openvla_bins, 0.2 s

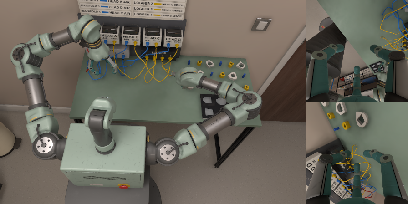R 153 -134 1313, -4 -9 99, -76 64 3, 37, tips 0 -26 147, 23 13 147, -23 13 147. L -217 -157 1110, 13 53 84, 3 -84 54, 74, tips 0 45 147, 39 -22 147, -39 -23 147. Base. Camera 2035, 5 -53 -85

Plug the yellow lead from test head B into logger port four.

133 137 118 107 118 148 76 128 125 128 130 129 128 125 130 128 128 128 128 128 128 128 133 128 128 128 128 128 128 128 128 128 128 128 128
